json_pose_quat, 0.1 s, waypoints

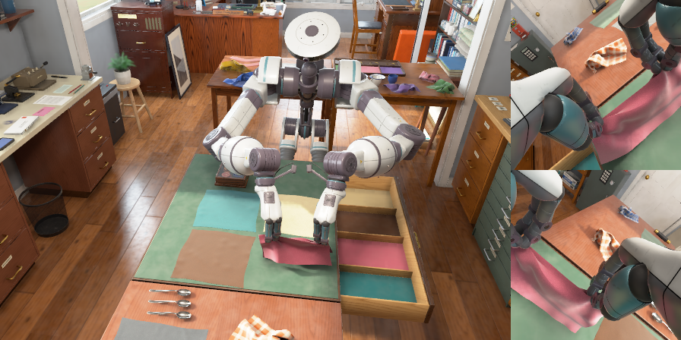R 986 -76 936, 0 0 -100, 98 18 0, 0, tips 20 57 150, 31 68 154, 6 69 153. L 974 85 935, 0 0 -100, -99 17 0, 0, tips 22 -58 149, 29 -69 154, 6 -66 152. Base. Camera 1984 13 1849, -83 -12 -55, -14 99 0
{"right": {"position": [0.986, -0.076, 0.936], "rotation": [0.000, -0.639, -0.769, 0.003], "gripper": 0.000, "thumb": [0.020, 0.057, 0.150], "index": [0.031, 0.068, 0.154], "middle": [0.006, 0.069, 0.153]}, "left": {"position": [0.974, 0.085, 0.935], "rotation": [0.000, 0.645, -0.764, 0.002], "gripper": 0.000, "thumb": [0.022, -0.058, 0.149], "index": [0.029, -0.069, 0.154], "middle": [0.006, -0.066, 0.152]}, "base": [0.000, 0.000, 0.000]}

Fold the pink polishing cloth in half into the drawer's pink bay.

{"right": {"position": [0.982, -0.076, 0.947], "rotation": [0.004, -0.639, -0.770, 0.006], "thumb": [0.026, 0.085, 0.136], "index": [0.029, 0.047, 0.144], "middle": [0.006, 0.060, 0.148]}, "left": {"position": [0.975, 0.085, 0.948], "rotation": [0.001, 0.643, -0.766, -0.002], "thumb": [0.026, -0.083, 0.136], "index": [0.029, -0.046, 0.144], "middle": [0.007, -0.058, 0.149]}}
